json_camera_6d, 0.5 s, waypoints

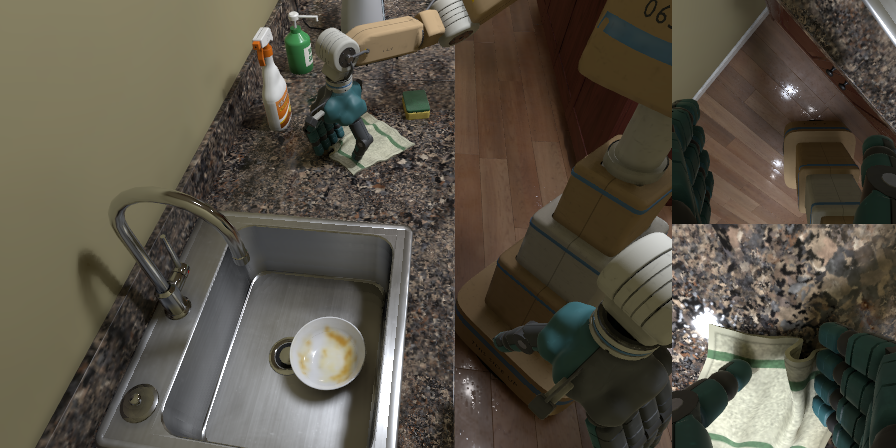R 17 -203 1144, 5 62 78, -77 -48 43, 66, tips 0 -47 180, 43 44 184, 14 44 184, -14 44 184, -43 44 184. L 301 224 582, 8 64 77, -58 -60 56, 156, tips 0 97 180, 43 -93 183, 14 -93 183, -14 -93 183, -43 -93 183. Camera 1650, -8 -64 -77
{"right": {"position": [0.017, -0.203, 1.144], "rotation": [-0.637, 0.624, -0.453, -0.769, -0.475, 0.428], "gripper": 0.066, "thumb": [0.000, -0.047, 0.180], "index": [0.043, 0.044, 0.184], "middle": [0.014, 0.044, 0.184], "ring": [-0.014, 0.044, 0.184], "little": [-0.043, 0.044, 0.184]}, "left": {"position": [0.301, 0.224, 0.582], "rotation": [-0.812, 0.489, -0.318, -0.577, -0.597, 0.557], "gripper": 0.156, "thumb": [0.000, 0.097, 0.180], "index": [0.043, -0.093, 0.183], "middle": [0.014, -0.093, 0.183], "ring": [-0.014, -0.093, 0.183], "little": [-0.043, -0.093, 0.183]}}

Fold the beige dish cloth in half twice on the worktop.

{"right": {"position": [0.016, -0.202, 1.147], "rotation": [-0.636, 0.625, -0.452, -0.768, -0.451, 0.455], "gripper": 0.062, "thumb": [0.000, -0.047, 0.180], "index": [0.043, 0.042, 0.184], "middle": [0.014, 0.042, 0.184], "ring": [-0.014, 0.042, 0.184], "little": [-0.043, 0.042, 0.184]}, "left": {"position": [0.300, 0.224, 0.582], "rotation": [-0.813, 0.488, -0.319, -0.577, -0.598, 0.556], "gripper": 0.156, "thumb": [0.000, 0.097, 0.180], "index": [0.043, -0.093, 0.183], "middle": [0.014, -0.093, 0.183], "ring": [-0.014, -0.093, 0.183], "little": [-0.043, -0.093, 0.183]}}
